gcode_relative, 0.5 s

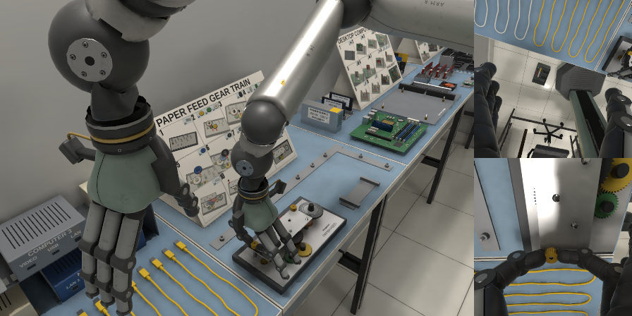R 479 80 855, 0 0 -100, -98 18 0, 11, tips 0 -17 129, 23 90 139, 0 12 130, -23 91 138. L 474 341 1120, 0 0 -100, 0 -100 0, 126, tips 0 76 145, 23 -74 147, 0 -74 147, -23 -74 147. Base. Camera 233 533 1426, 44 -71 -55, -87 -49 -5

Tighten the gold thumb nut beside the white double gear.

T1 G91 G1 X1.3 Y1.4 Z0.3 A0.1 B-0.2 C-46.1 S0.0
T1 M100 (index) 0.0 -3.4 1.6
T1 M100 (ring) 0.0 -1.7 0.5
